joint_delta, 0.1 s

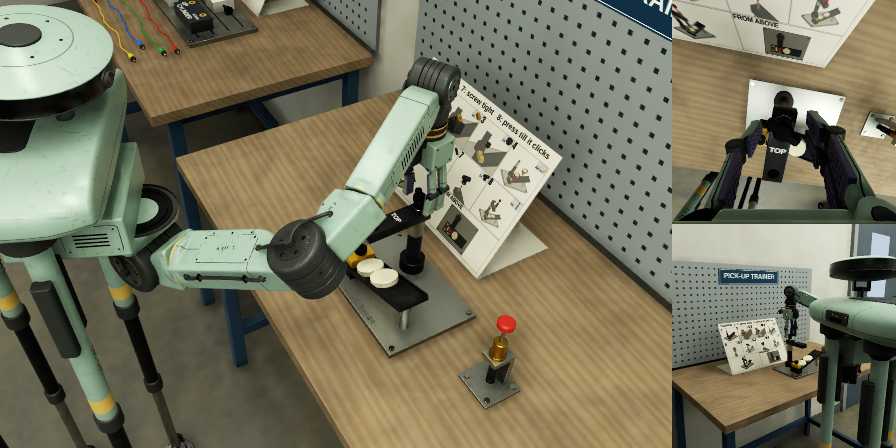R joints 39 112 -69 83 -69 112 19, 732 56 207, 1 0 -100, 54 -84 0, 55. Torso joints 603. Base. Camera 469 -876 1037, 8 72 -69, 99 -10 1

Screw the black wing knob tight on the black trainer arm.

R498501500497499504210500 T499 B500500500
